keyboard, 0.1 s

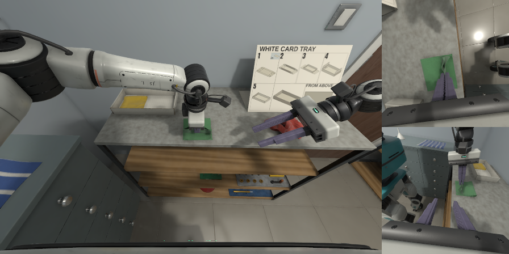R 227 344 264, -79 61 1, 2 1 100, 50. L 26 416 355, 6 97 23, -2 24 -97, 2. Base. Head 0 49. Camera 1354, 0 75 66, 100 0 0

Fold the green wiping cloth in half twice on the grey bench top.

L> f2 s2 i3 x2
